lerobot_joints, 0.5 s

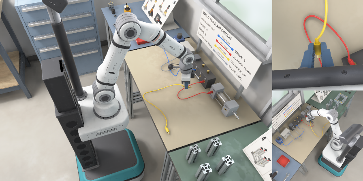R joints 6 17 116 -7 39 30, 541 -63 92, 14 -9 -99, 50 87 -1, 13. Torso joints 432. Base. Camera -8 -802 1059, 20 62 -76, 95 -32 -1
{"j1.pos": 5.5, "j2.pos": 16.9, "j3.pos": 115.6, "j4.pos": -6.9, "j5.pos": 39.0, "j6.pos": 29.6, "grip.pos": 11, "t1.pos": 431.9, "forward.pos": 0.0, "left.pos": 0.0, "turn_left.pos": 0.0}

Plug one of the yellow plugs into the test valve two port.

{"j1.pos": -2.2, "j2.pos": 29.1, "j3.pos": 101.4, "j4.pos": -1.0, "j5.pos": 39.6, "j6.pos": 4.7, "grip.pos": 0, "t1.pos": 432.0, "forward.pos": 0.0, "left.pos": 0.0, "turn_left.pos": 0.0}
